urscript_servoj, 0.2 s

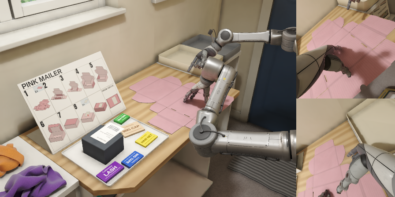R joints 82 68 -85 69 -52 47 -116, 769 -252 898, 5 87 -50, 72 -37 -58, 74, tips 9 -10 133, 16 112 134, 6 47 80, -11 43 71. L joints 69 25 -48 105 61 -102 65, 605 -41 827, -31 0 -95, -91 28 30, 104, tips 15 -32 136, 28 -149 112, 3 -163 111, -18 -151 110. Torso joints 509. Base. Camera 169 1100 1591, 48 -71 -52, -83 -56 0
servoj([1.4319, 1.1928, -1.4765, 1.1977, -0.9121, 0.8273, -2.0215]) # right
rq_move(74) # right
set_thumb([0.009, -0.010, 0.133]) # right
set_index([0.016, 0.112, 0.134]) # right
set_middle([0.006, 0.047, 0.080]) # right
set_ring([-0.011, 0.043, 0.071]) # right
servoj([1.2097, 0.4288, -0.8393, 1.8400, 1.0575, -1.7881, 1.1418]) # left
rq_move(0) # left
set_thumb([0.015, -0.032, 0.136]) # left
set_index([0.028, -0.149, 0.112]) # left
set_middle([0.003, -0.163, 0.111]) # left
set_ring([-0.018, -0.151, 0.110]) # left
set_torso([0.509])
set_base([0.000, 0.000, 0.0000])

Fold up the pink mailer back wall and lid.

servoj([1.4318, 1.1919, -1.4767, 1.1963, -0.9121, 0.8273, -2.0216]) # right
set_middle([0.007, 0.047, 0.081]) # right
servoj([1.2007, 0.4311, -0.8366, 1.8626, 1.0707, -1.8041, 1.1574]) # left
set_index([0.028, -0.150, 0.111]) # left
set_middle([0.001, -0.157, 0.119]) # left
set_base([0.000, 0.000, 0.0001])
